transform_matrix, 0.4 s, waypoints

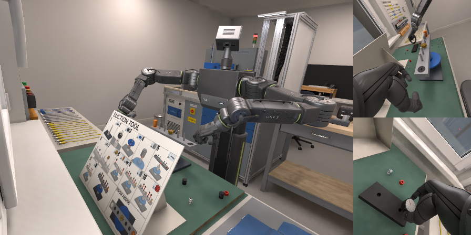R 604 -285 874, 0 0 -100, 100 -5 0, 16, tips 12 19 104, 13 57 105, 6 37 56, -8 33 51, -18 33 46. L 441 211 982, -21 -15 -96, -57 82 0, 17, tips 14 -19 90, 14 -60 92, 5 -37 62, -8 -34 55, -18 -33 50. Base. Camera 992 625 1273, -66 -70 -27, -74 66 8
right matrix: 0.048 0.999 -0.001 0.604 0.999 -0.048 -0.001 -0.285 -0.001 -0.001 -1.000 0.874; gripper: 0.016; thumb: 0.012 0.019 0.104; index: 0.013 0.057 0.105; middle: 0.006 0.037 0.056; ring: -0.008 0.033 0.051; little: -0.018 0.033 0.046
left matrix: -0.790 -0.574 -0.213 0.441 -0.553 0.819 -0.154 0.211 0.263 -0.004 -0.965 0.982; gripper: 0.017; thumb: 0.014 -0.019 0.090; index: 0.014 -0.060 0.092; middle: 0.005 -0.037 0.062; ring: -0.008 -0.034 0.055; little: -0.018 -0.033 0.050
base: 0.000 0.000 0.000

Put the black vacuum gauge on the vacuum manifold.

right matrix: 0.049 0.999 -0.003 0.603 0.999 -0.049 -0.001 -0.285 -0.001 -0.003 -1.000 0.887; gripper: 0.001; thumb: 0.014 0.034 0.100; index: 0.015 0.042 0.101; middle: 0.006 0.037 0.054; ring: -0.008 0.033 0.049; little: -0.018 0.034 0.044
left matrix: -0.790 -0.574 -0.213 0.440 -0.553 0.819 -0.155 0.211 0.263 -0.005 -0.965 0.981; gripper: 0.016; thumb: 0.013 -0.019 0.091
base: 0.000 0.000 -0.001
